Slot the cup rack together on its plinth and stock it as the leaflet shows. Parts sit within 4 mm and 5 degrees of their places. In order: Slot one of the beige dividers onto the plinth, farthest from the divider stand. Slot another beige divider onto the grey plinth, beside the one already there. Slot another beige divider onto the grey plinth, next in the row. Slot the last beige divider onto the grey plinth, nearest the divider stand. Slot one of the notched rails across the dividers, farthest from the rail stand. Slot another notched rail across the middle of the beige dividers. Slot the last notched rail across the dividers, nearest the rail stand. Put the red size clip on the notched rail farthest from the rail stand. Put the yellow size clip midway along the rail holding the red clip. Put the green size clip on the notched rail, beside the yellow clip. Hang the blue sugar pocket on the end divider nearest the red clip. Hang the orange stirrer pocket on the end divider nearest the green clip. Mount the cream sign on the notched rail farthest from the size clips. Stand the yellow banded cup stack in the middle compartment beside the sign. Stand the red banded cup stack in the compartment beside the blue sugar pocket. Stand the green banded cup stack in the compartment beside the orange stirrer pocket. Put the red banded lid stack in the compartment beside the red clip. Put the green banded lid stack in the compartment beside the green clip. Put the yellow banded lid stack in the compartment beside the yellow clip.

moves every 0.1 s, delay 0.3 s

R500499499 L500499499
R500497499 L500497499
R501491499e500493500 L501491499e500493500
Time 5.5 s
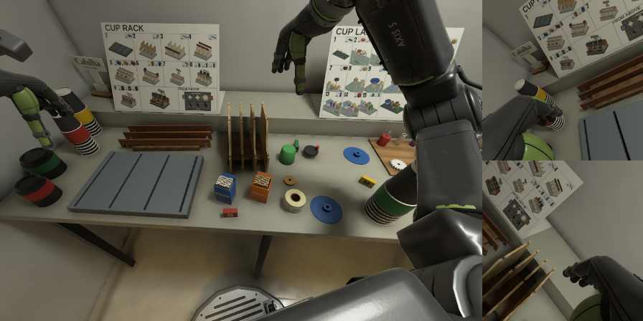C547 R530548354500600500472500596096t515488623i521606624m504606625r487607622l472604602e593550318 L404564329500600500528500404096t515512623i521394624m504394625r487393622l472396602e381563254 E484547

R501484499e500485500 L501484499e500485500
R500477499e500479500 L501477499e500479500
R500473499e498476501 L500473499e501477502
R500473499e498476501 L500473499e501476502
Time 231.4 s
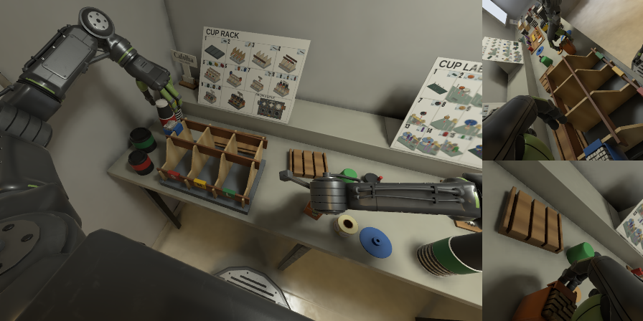C552 R565634310512599492560499580066t515506624i524587625m506587625r490540566l479539560e613560271 L443590371504599513406500533071t515497625i524410625m506411625r490460566l479461559e399561307 E520552

Rt500504500i500495500m500495500
Rt500504500i500495500m500495500
Rt500504500i500495500m500495500
Rt500499500i500495500m500495500
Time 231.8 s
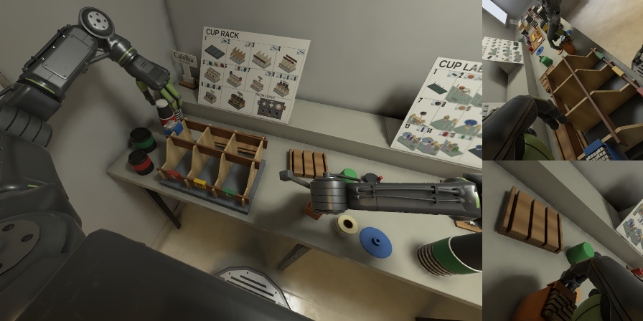C552 R565634310512599492560499580056t515511624i524582625m506582625r490540566l479539560e613560271 L443590371504599513406500533071t515497625i524410625m506411625r490460566l479461559e399561308 E520552

Rt500505500i500498500m500498500r500500499
Rt501515498i499495499m500495498r500500497l500500498
Rt501524496i499492498m500492497
Ri499490498m499491497r500500497l501500497
Rt501523496i499488498m499488497r500500497
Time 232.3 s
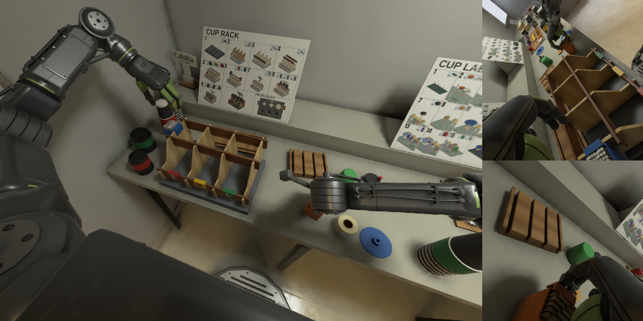C552 R565634310512599492560499580050t515512624i524576626m506577626r490540566l479539560e613560271 L443590371504599513406500533071t515497625i524410625m506411625r490460566l479461559e399561307 E520552

R500497499r500500497l501501498
R500493500r500500497l500500498
R500487500r500500497l500500498
R500480499e502486499
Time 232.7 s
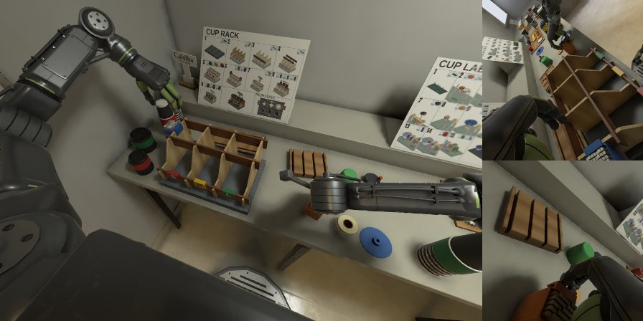C552 R565634310512599492560500580047t515515624i524577625m506577625r490540562l479540556e613560271 L443590371504599513406500533071t515497625i524410625m506411625r490460566l479461559e399561307 E520552

R500471499500499500500r500501497l500501498 Le501499500
R500464501500498500500
R498470502500493500500
R495476504500488500500r500501498l500501498e504482495
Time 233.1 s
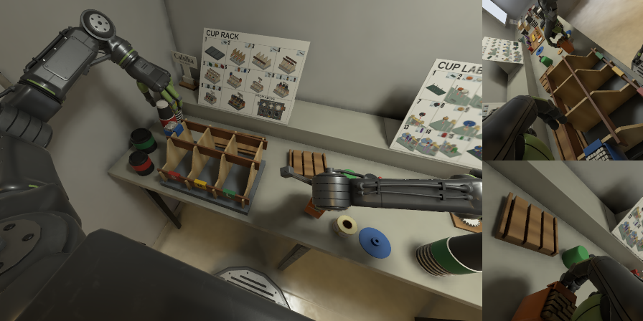C552 R565630310512599492560500580047t515515624i524576625m506577625r490540559l479540554e614558271 L443591371504599513406500533071t515497625i524410625m506411625r490460566l479461559e399561307 E520552

R494487506500485500500 Le500500501
R493493507500484500500
R493493508501484500500r500502499
R494496507500483500500
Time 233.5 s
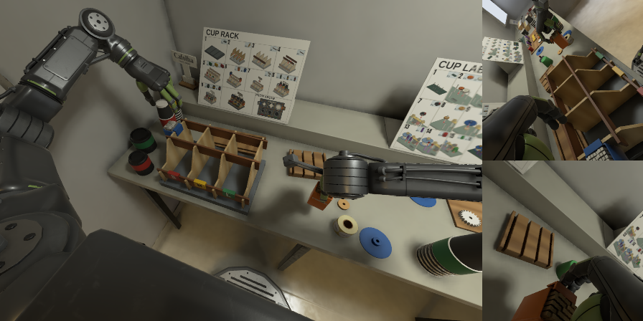C552 R563616312513599493549500587047t515515624i524576625m506577625r490541557l478541552e616548269 L443590371504599513406500533071t515497625i524410625m506411625r490460566l479461559e399560307 E520552

R494496507500483500500
R494496507500484500500e504495496
R493495507500484501500 Le501500501
R493495507501483501500
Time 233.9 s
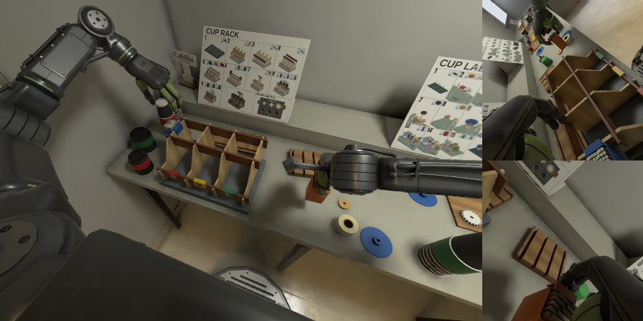C552 R560614316514599497526500597047t515515624i524576625m506577625r490543556l478542551e617546267 L443589371504599513406500533071t515497625i524410625m506410625r490460566l479461559e399560307 E520552

R493496506501483500500e503496496
R493494508501484500500 Le501500501
R493496508500484500500
R493497506500484500500
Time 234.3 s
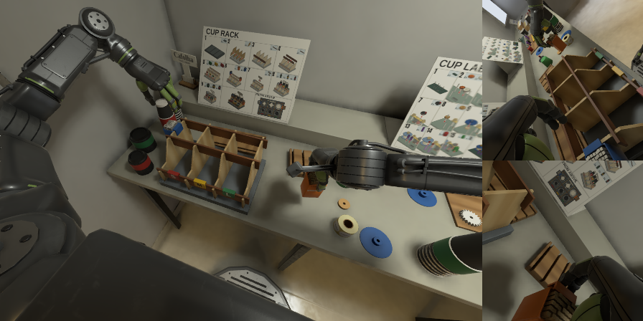C552 R558613319514599500505500600047t515515624i524576625m506577625r490543555l478542551e619545265 L443590371504599513406500533071t515497625i524410625m506411625r490460566l479461559e399560307 E520552

R493493507501483501500e502494497
R494495507500483501500
R494496508500484500500
R494497507500484500500
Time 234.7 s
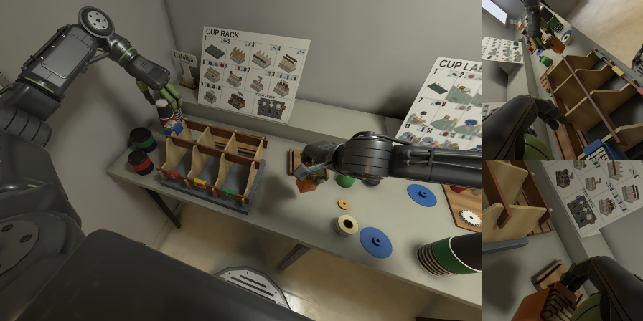C552 R554611323514599504477499597047t515515624i524576625m506577625r490543555l478542551e619544264 L443590371504599513406500533071t515497625i524410625m506410625r490460566l479461559e399560307 E520552

R494495507501484500500
R494495507500484500500
R494495507500483500500
R494495507500483500500e495493503
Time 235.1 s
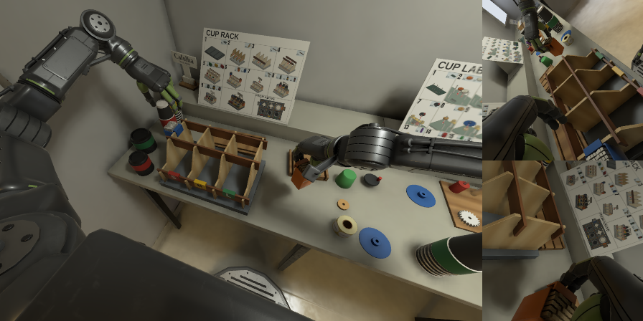C552 R551611327513599507454500589047t515515624i524576625m506577625r490543555l478542551e619542263 L443591371504599513406500533071t515497625i524410625m506411625r490460566l479461559e399560307 E520552

R494495507500483500500
R493495508500484500500
R494494508501484501500
R494497507501483501500e496503507
